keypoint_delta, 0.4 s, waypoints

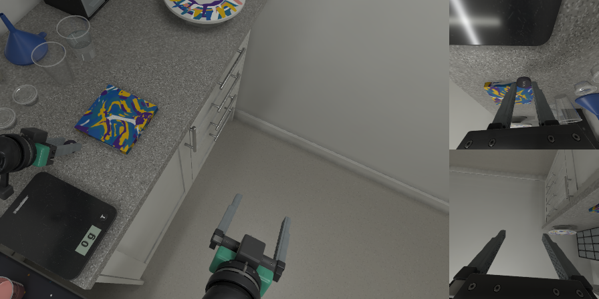R 102 509 118, 36 54 76, -90 0 43, 80. L -315 657 304, 18 84 51, -95 1 32, 32. Base. Camera 710, 7 91 42, 100 -8 0

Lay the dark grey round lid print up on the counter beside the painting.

R500500500 L500496502530500490470500510
